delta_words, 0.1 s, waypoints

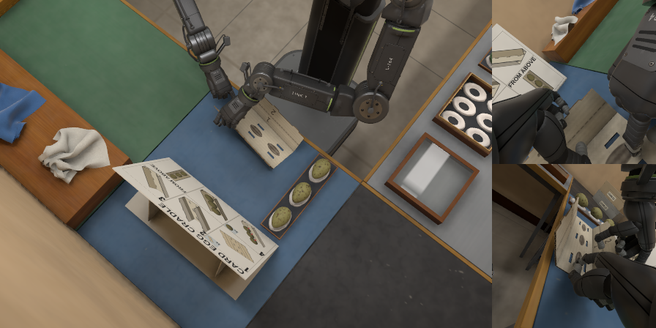R -58 1412 696, 2 100 -2, 49 -3 -87, 0, tips 28 66 79, 24 92 102, 5 34 54, -8 32 49, -18 31 46. L -39 1374 594, -3 100 -2, 83 3 55, 29, tips 13 -10 91, 13 -68 91, 5 -36 61, -8 -34 55, -18 -33 50. Base. Camera 1419, 1 95 31, 100 -1 0

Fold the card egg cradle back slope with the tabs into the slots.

R left 2 down 5 away 1 tipaway 2 tipleft 1t500500500i497491503m500499500r500499501l500500500 L left 10 up 28 near 6 tipaway 1 tipright 1 open 1t500500500i500500500m501499502r500500500l500500499 B501500499
